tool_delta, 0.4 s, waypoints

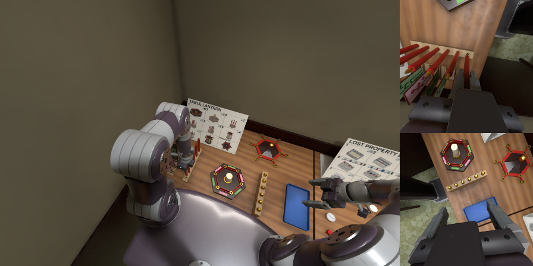R 459 688 184, -33 91 24, 57 0 82, 92. L -82 840 363, -8 100 4, -39 0 -92, 15. Base. Camera 1820, 0 81 58, 100 0 0

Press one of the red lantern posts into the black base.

R500500500 L570499459499500500486 B500500500
